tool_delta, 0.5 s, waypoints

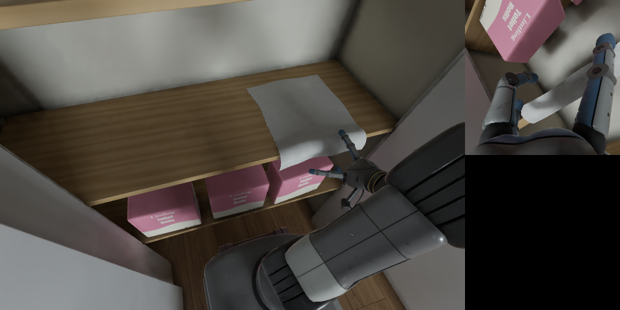R 313 533 344, -22 60 77, -16 -80 58, 103, tips 0 -19 122, 91 0 113, 0 97 107, -60 0 123. Camera 1338, 0 82 57, 100 0 0

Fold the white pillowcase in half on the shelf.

R501508561477493501501t500500500i500500500r500500500
